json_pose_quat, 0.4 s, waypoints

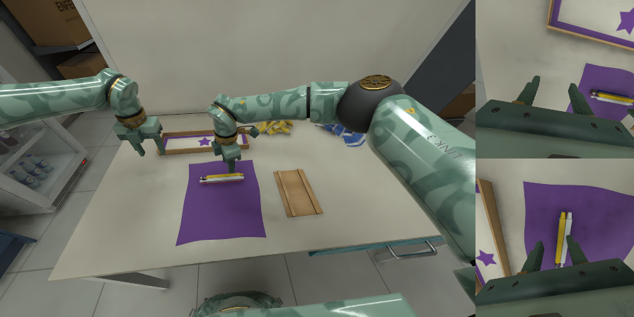R 528 -10 870, 0 0 -100, -95 -31 0, 45. L 567 241 922, 0 0 -100, 0 -100 0, 57. Base. Head -6 49. Camera 169 -7 1309, 66 -6 -75, -10 -100 0
{"right": {"position": [0.528, -0.010, 0.870], "rotation": [0.000, 0.808, -0.589, 0.002], "gripper": 0.045}, "left": {"position": [0.567, 0.241, 0.922], "rotation": [0.002, -1.000, 0.001, 0.000], "gripper": 0.057}, "base": [0.000, 0.000, 0.000], "head": [-0.097, 0.850]}

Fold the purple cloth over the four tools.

{"right": {"position": [0.545, -0.032, 0.869], "rotation": [0.000, 0.887, -0.462, 0.001], "gripper": 0.040}, "left": {"position": [0.572, 0.219, 0.902], "gripper": 0.053}}
